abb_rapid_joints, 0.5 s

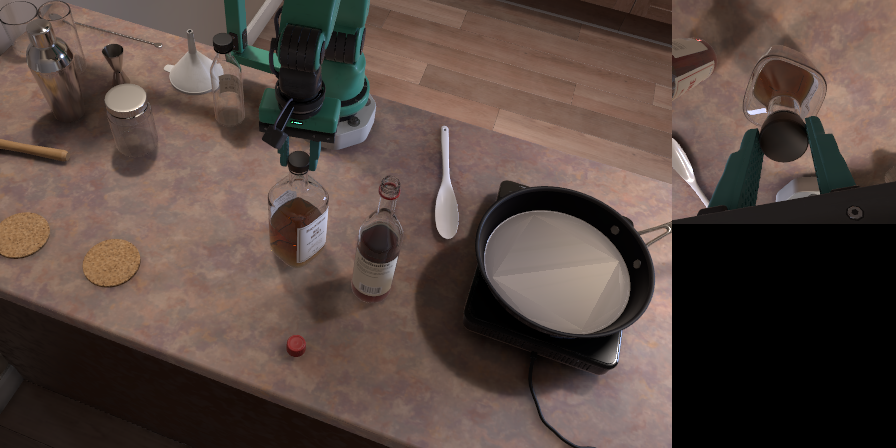R joints -9 -4 115 69 -2, 330 52 1157, 0 0 -100, 19 -98 0, 34. Camera 982 306 1969, -56 -16 -81, -35 94 6
MoveAbsJ [-9.0,-3.8,114.8,69.1,-2.0], vmax, fine, tool0;
g_MoveTo 34.4;

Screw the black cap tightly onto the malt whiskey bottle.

MoveAbsJ [-9.0,-3.6,115.2,68.4,59.5], vmax, fine, tool0;
g_MoveTo 0.0;
